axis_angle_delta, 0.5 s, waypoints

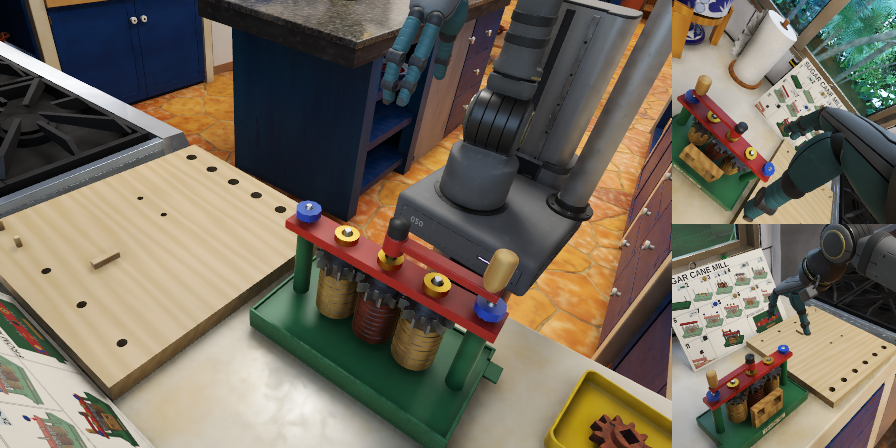R 437 40 313, 0 0 -100, 99 14 0, 81, tips 13 -10 103, 18 89 104, 4 90 106. Base. Camera 846 267 471, -63 -48 -61, -67 74 11

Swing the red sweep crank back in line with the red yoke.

done
